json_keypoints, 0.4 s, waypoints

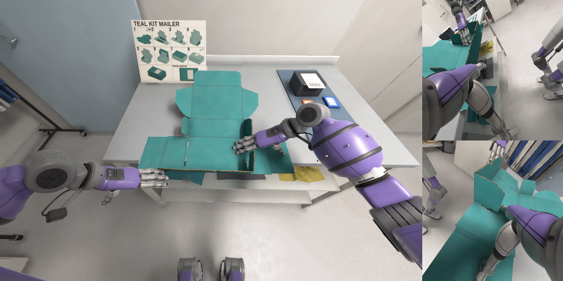R 449 -194 818, 0 -8 -100, 8 99 -8, 96, tips 15 -30 114, 26 141 100, 4 155 101, -18 145 97. L 292 242 837, -5 11 -99, -36 92 12, 96, tips 17 31 114, 27 -143 97, 4 -153 102, -18 -145 97. Base. Head 0 54. Camera 148 1 1326, 58 0 -81, 0 -100 0
{"right": {"points": [448.2, -184.8, 937.6, 443.8, -252.1, 822.7, 453.5, -136.9, 813.4], "thumb": [15.1, -30.3, 114.2], "index": [25.9, 141.2, 100.1], "middle": [3.8, 154.8, 100.8], "ring": [-18.1, 145.2, 97.4]}, "left": {"points": [297.8, 228.6, 956.2, 271.2, 295.9, 844.3, 313.1, 188.7, 830.0], "thumb": [17.3, 31.3, 113.9], "index": [26.9, -143.3, 96.9], "middle": [4.1, -153.5, 101.5], "ring": [-17.8, -144.6, 97.1]}, "base": [0.0, 0.0, 0.000], "head": [0.001, 0.951]}

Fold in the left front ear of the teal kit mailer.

{"right": {"points": [449.3, -184.1, 929.2, 443.4, -254.4, 816.1, 452.8, -139.5, 803.6], "thumb": [12.6, -27.8, 115.5], "index": [26.0, 140.3, 101.1], "middle": [2.9, 145.6, 111.0], "ring": [-18.1, 145.1, 96.7]}, "left": {"points": [344.6, 222.3, 967.3, 319.5, 290.4, 855.5, 359.0, 182.3, 841.0], "thumb": [16.5, 31.6, 114.2], "middle": [4.4, -153.1, 102.1], "ring": [-18.2, -142.1, 100.6]}, "base": [0.0, -0.2, 0.000], "head": [0.003, 0.950]}
